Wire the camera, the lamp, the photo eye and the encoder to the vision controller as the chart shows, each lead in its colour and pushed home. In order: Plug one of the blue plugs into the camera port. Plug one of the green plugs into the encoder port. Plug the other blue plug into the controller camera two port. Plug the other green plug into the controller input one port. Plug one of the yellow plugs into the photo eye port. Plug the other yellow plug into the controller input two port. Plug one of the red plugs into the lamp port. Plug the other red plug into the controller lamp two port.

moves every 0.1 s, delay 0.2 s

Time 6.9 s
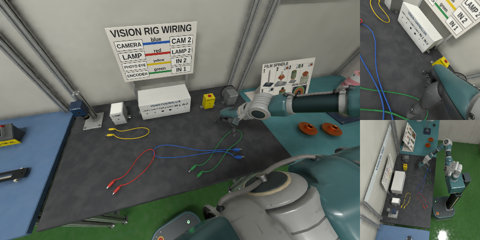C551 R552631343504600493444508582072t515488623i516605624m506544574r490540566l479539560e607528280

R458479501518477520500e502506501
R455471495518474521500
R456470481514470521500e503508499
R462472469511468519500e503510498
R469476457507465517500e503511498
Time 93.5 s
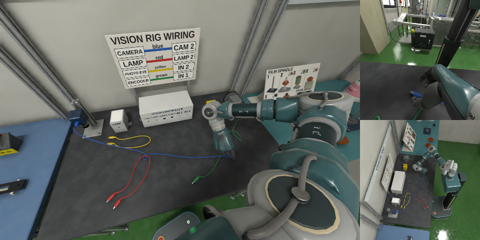C551 R558642319550586497495500400027t515517625i515575625m506544574r490540566l479539559e593564309

R499512499t500503500i500496500
R500508499t500504500
Rt500503499i500495499r500500499
Rt500501500i500499500r500501500
Rt500501500
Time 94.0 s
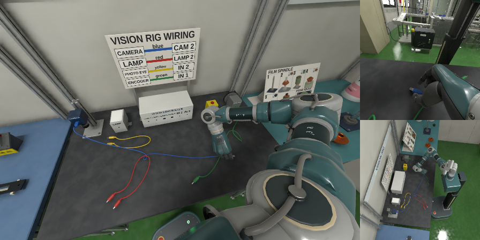C551 R558648319550586497495500400014t515526625i516566626m506544574r490540566l479539559e591567310

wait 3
R499502498
R499505498
R500507498500499500500
R501508498500498500500
R500509497
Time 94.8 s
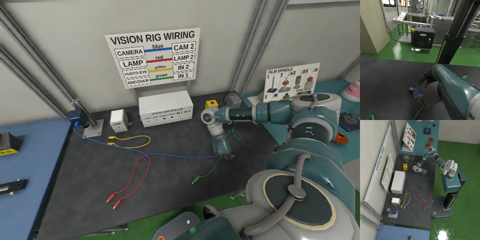C551 R558649319550587497495500400012t515528625i516565626m506544574r490541566l479539559e590567310

R499509498
R499507498
R499505498
hold
R500501499t499500500
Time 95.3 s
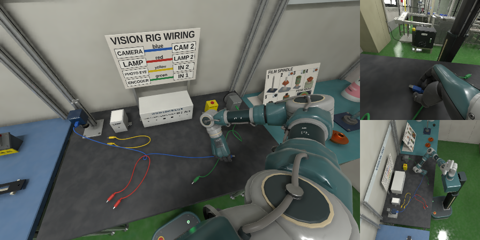C551 R558654318550587498496500400012t515528625i516565626m506544574r490541566l479539559e589569311

hold
Rt498500500i499500500
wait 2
Rt498505500i500495500
Rt499505500
Rt499506500i501494500
Rt499506500i501494500
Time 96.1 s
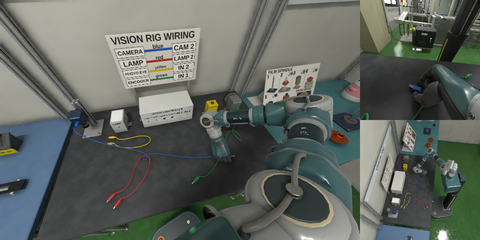C551 R558654318550587498497500400010t516529625i515564626m506544574r490541566l479539559e589569312

Rt499506500i501494500
Rt498507499i500494500
Rt498504499i500497499
R501499498t499515495i502487495m500500499r500500498l500500499
R500496498t501525490i505477489m500500497r500500497l500500497
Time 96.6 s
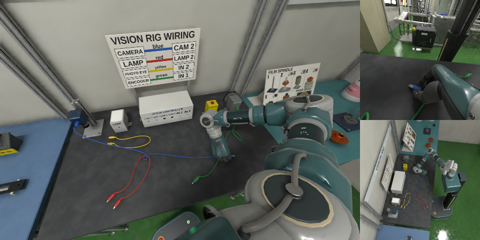C551 R558654319550587498497500400002t517533626i516557626m506544574r490541566l479539559e589569311

R500492498t502527488i505475488
R499488499t501518493i503482492m500500497r500500497l501500497
R497486499t501513495i502486494m500500497r500500497l501501498
R495486501m500500497l501501498
R495488502i502486495m500500497r500500497l500500498
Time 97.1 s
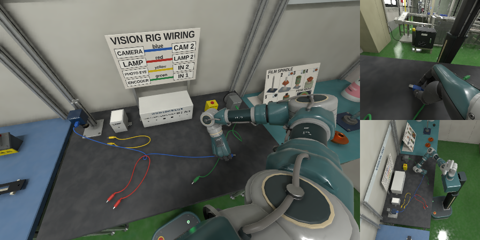C551 R558650318550587498497500400000t516535624i516556626m506544570r490541563l479539556e590568311

R495492502t501515495i502487495m500500497l500500498
R496495501
Rm500500497r500501497l500501498
hold
hold
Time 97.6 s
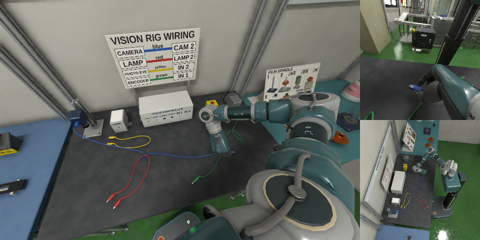C551 R556646320550587498497500400000t516535624i516556625m507544566r490540559l479540553e590567311

Rt502514496m500501498r499501499l500501499
hold
R497497500502498502500
R493495502504495505500r500501499
R490492503506492508500
R487490503507491509500
